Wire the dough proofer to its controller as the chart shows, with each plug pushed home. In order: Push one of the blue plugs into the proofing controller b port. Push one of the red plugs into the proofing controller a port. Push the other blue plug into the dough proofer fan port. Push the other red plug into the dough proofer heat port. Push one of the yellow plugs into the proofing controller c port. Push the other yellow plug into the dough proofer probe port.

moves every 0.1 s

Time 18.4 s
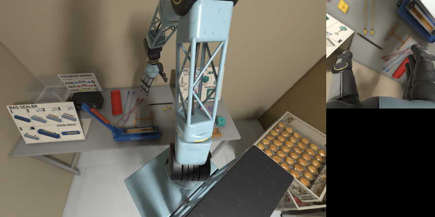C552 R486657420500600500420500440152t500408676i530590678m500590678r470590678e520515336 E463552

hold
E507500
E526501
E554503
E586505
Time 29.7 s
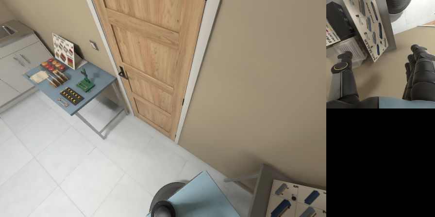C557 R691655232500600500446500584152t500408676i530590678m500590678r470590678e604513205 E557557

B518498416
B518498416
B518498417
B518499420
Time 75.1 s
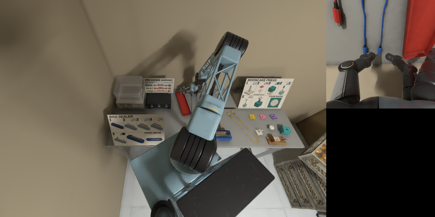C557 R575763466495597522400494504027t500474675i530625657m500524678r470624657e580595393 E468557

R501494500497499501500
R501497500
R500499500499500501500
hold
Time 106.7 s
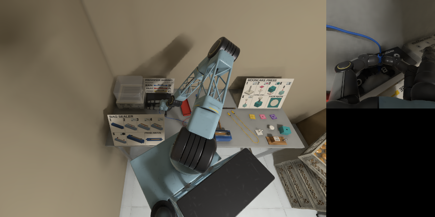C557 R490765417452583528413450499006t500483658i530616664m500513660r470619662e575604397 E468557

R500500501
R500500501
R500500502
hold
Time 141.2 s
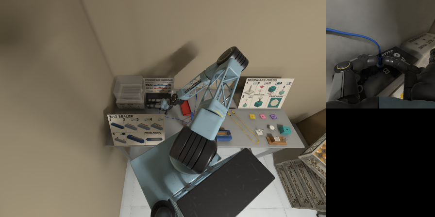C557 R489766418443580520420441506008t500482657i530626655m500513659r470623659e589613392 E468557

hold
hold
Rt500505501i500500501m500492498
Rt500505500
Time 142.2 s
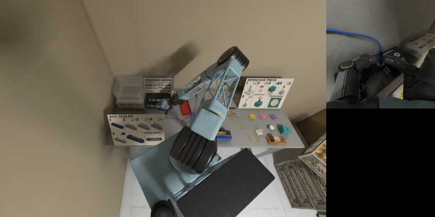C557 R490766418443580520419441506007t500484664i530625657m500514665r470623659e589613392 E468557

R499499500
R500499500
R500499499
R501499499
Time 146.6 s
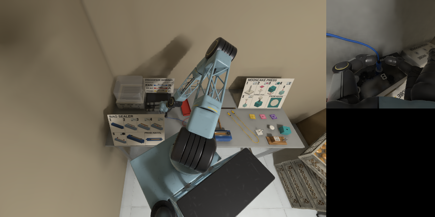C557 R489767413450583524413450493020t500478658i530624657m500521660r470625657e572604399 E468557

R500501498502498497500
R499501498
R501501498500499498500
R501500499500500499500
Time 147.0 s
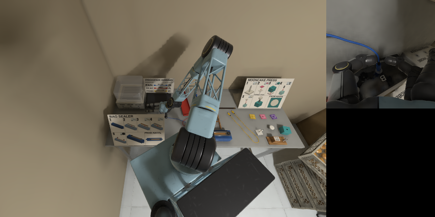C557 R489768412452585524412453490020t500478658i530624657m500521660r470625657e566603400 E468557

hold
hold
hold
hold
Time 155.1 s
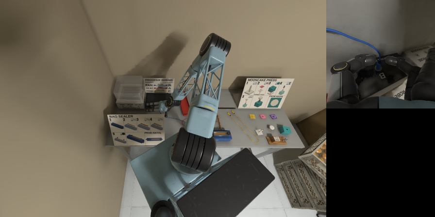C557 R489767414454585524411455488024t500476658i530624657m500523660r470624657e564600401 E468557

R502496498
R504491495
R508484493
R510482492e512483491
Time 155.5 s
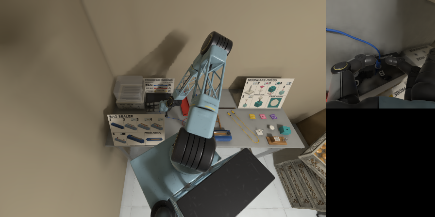C557 R490764413454585524411455488023t500476658i530625657m500522660r470624658e565597399 E468557

R507487495
hold
hold
R500500500
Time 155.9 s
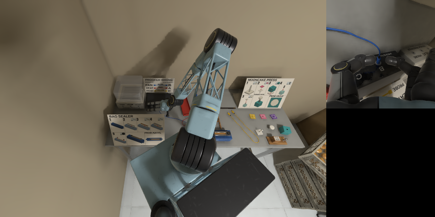C557 R492760411454585524411455488023t500476658i530625657m500522660r470624658e567594398 E468557

hold
R505493498499501498500
R513482497498504495500
R521472495497506492500
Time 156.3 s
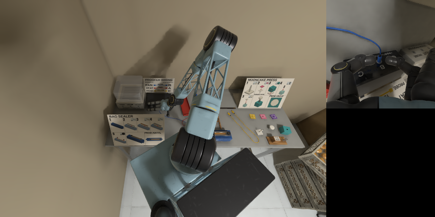C557 R494757411456587524410457491023t500476658i530625657m500522660r470624658e565589397 E468557

R527468493497507491500
R530469494497507491500
R532473496496508491500
R532479497496507491500
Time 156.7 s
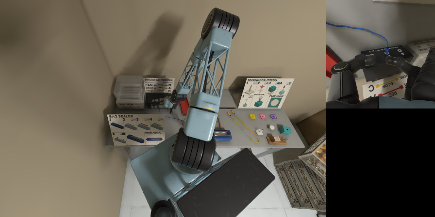C557 R506745409469592524405468501023t500476658i530625657m500522660r470624658e556569391 E468557

R532487497496507492500
R533493499497507493500
R534497502497507495500
R534498504498507496500
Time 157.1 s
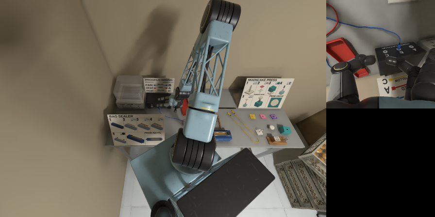C557 R520741408479595523404476512023t500476658i530625657m500522660r470624658e553562387 E468557

R536499506498507497500
R537500508498507497500
R539500509497507497500
R539500510497506497500
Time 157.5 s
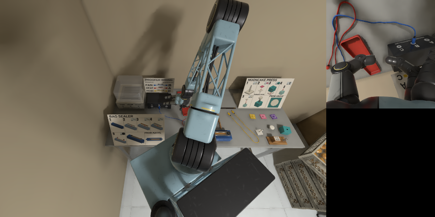C557 R534741411485597521404481522023t500476658i530625657m500522660r470624658e559560385 E468557

R539500511498506497500
R539501511498507498500
R539500511498507498500
R539500511498507497500
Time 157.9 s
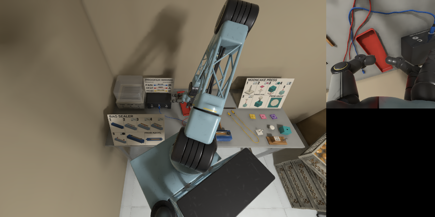C557 R550741416490598519406484531023t500476658i530625657m500522660r470624658e566560382 E468557

R538500511498506497500
R536501511498506497500
R536500511498507497500
R535500512499506498500
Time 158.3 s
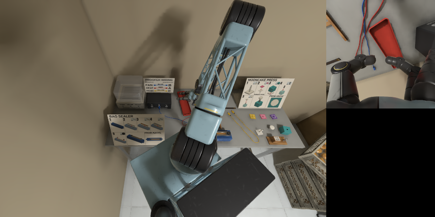C557 R565742420495598517409489540023t500476658i530625657m500522660r470624658e570561381 E468557

R534501513499505499500
R535503513499505499500
R535505514499505499500
R534508515499504499500
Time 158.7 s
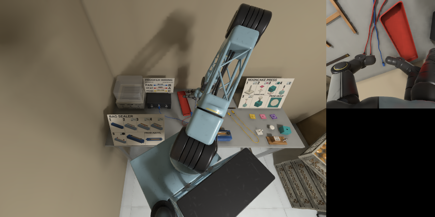C557 R579743426498599516412490546023t500476658i530625657m500522660r470624658e578564380 E468557

R533510515499504499500e516516503
R533512516499504500500
R532515516499504500500
R533517516499504499500
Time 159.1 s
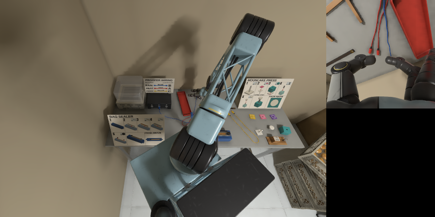C557 R593748432499599514414492551023t500476658i530625657m500522660r470624658e586572380 E468557

R533517516499504499500e510524505
R530515516500504499500
R525514515500504500500
R518510512
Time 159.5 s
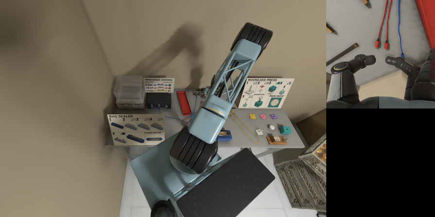C557 R604754438500599513417493556023t500476658i530625657m500522660r470624658e590581382 E468557

R512508509500502499500
R507505505
hold
R501500500500500500500
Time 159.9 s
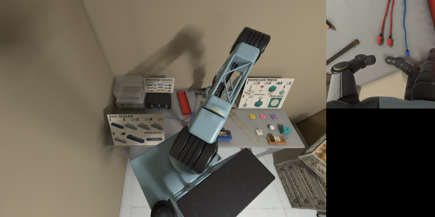C557 R608756441501599513418493557023t500476658i530625657m500522660r470624658e592584383 E468557

R500499500
hold
hold
hold
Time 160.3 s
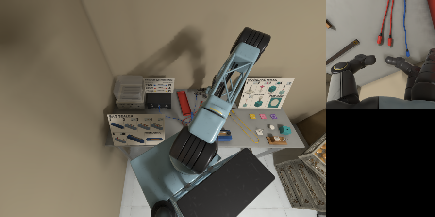C557 R608756441500599512418493557023t500476658i530625657m500522660r470624658e592584383 E468557

R499502498500501500500t500502500m500499500
R497503496500502500500m500498500r500500499
R495506494500503499500t500504499i500497502m500495498r500498501
R494508493500504499500t500500501i500499500m500500501r500501498
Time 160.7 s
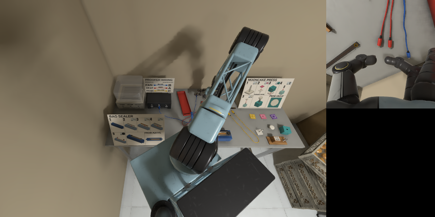C557 R607758439501599512420494560018t500478657i530623659m500519659r470619662e590585384 E468557

R493511492500505500500t500502499i500499501m500497499r500503497
R495513491499506500500t500499501i500502498m500501501r500503497
R496515492499506499500
R495515494500506499500i500501499r500503497
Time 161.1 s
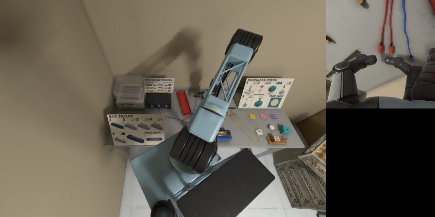C557 R605764436503599511425494566019t500478658i530624657m500520660r470617664e587587386 E468557

R495515497500505499500
R499515497500505500500r500505496
R500515499500503500500
R500513500r500506495
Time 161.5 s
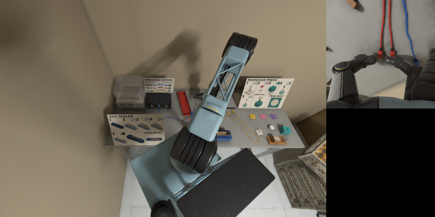C557 R604770435504599511429495570019t500478658i530625657m500520660r470620661e586592389 E468557

R499509500r500505496
R499506500r500504496
hold
hold
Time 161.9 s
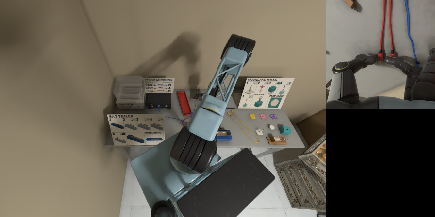C557 R604772435504599511429495570019t500478658i530625657m500520660r470624658e586595390 E468557

hold
R500500500
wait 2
R500501499
R500502499
R500503499
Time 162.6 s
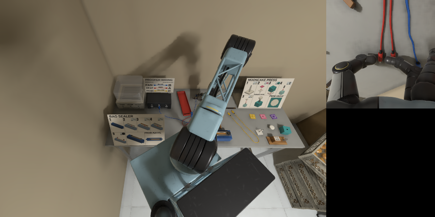C557 R604772435504599511429495570019t500478658i530625657m500520660r470624657e586595390 E468557

R500502500
R499502500
hold
hold
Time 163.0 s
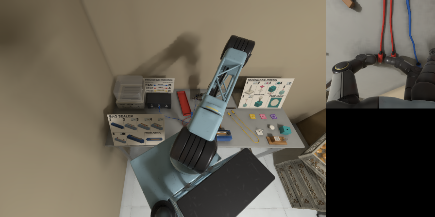C557 R604773435504599511429495570019t500478658i530625657m500520660r470624657e586596390 E468557

hold
R500500499
hold
hold
R500500500
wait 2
Rt500504500m500497500
Rt500501499m500499499
Rt500502499i500495504m500497499r500495504
Rt500502500i500500501m500498500r500501500
Rt500500499m500499500r500501500
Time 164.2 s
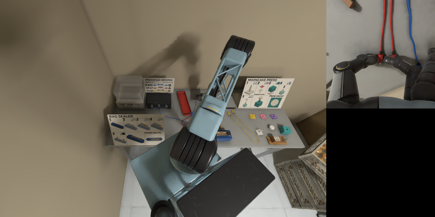C557 R604773435504599511429495570014t500480658i530623658m500517659r470624658e586596390 E468557

Rt500501499i500497503m500498499r500497503
Rt500502500i500501499m500498500r500500499
Rt500501500i500501500m500499500r500500499
Rt500501500i500496503m500498500r500501499
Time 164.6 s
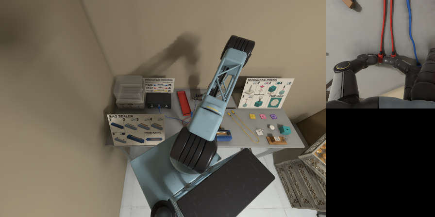C557 R604773435504599511429495570011t500481657i530624657m500516659r470619662e586596390 E468557

Rt500499501i500501499m500501501r500505495
Rt500501500i500500499m500498500r500504496
R501500499i500506495m500500501r500506495
Ri500505496m500498500r500505495
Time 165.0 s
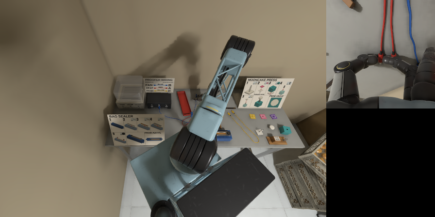C557 R604773435504599511429495570010t500482657i530621661m500515660r470621661e586596390 E468557

R502501497t500501500m500501500
R503501497i500503497r500503497
R504501496m500501500
R504500496i500501499
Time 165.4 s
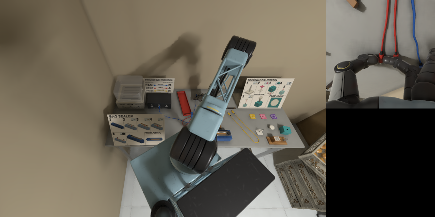C557 R606774434504599511429495570010t500482658i530625657m500515660r470625657e587596389 E468557

R504500495
R504500495
R504500494
R504500495
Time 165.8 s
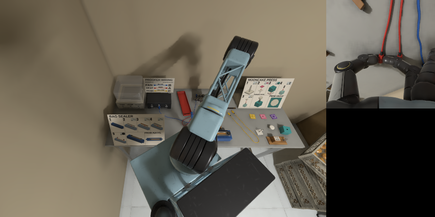C557 R607774432504599511429495570010t500482658i530625657m500515660r470625657e589596388 E468557

R504500495
R502500496
R501500497
hold
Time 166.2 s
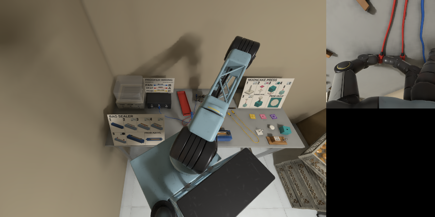C557 R608774431504599511429495570010t500482658i530625657m500515660r470625657e590596388 E468557

R500499499
hold
hold
R500500500
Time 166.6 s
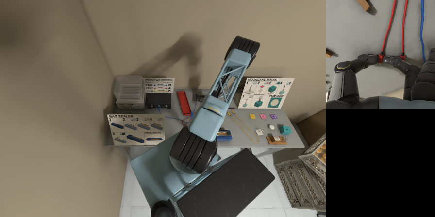C557 R608774430504599511429495570010t500482658i530625657m500515660r470625657e590596387 E468557

hold
hold
Rt500498500m500502500
Rt500496500m500504500
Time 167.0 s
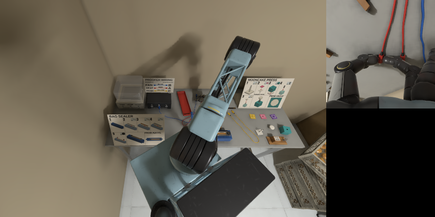C557 R608774430504599511429495570012t500481658i530625657m500516660r470625657e590596387 E468557

hold
hold
hold
R499500499
R498501498499500500500
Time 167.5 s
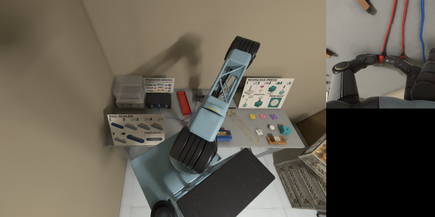C557 R608774430504599511429495570018t500478658i530625657m500519660r470625657e590596387 E468557

R497501498
R497501499499500500500
R498501499499500500500
R499501499
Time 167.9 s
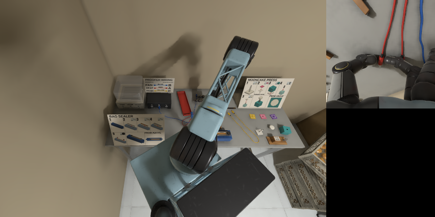C557 R607774430504599510429496570018t500478658i530625657m500519660r470625657e589596388 E468557

R500502500
R500502500
R500502500
hold
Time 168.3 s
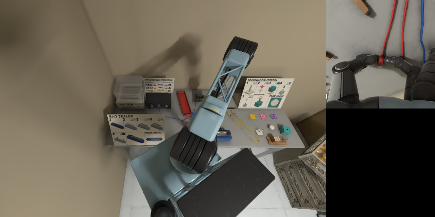C557 R607775430504599510429496570017t500478658i530625657m500519660r470625657e589597389 E468557

R500502500
R500503500
R500500500
Rt500499501
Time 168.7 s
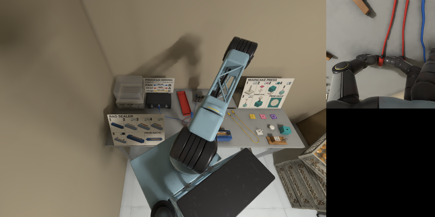C557 R607775430504599509429496570017t500479657i530625657m500519660r470625657e589597389 E468557

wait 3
Rt500500501
hold
Rt500504500m500496500
Rt500505500
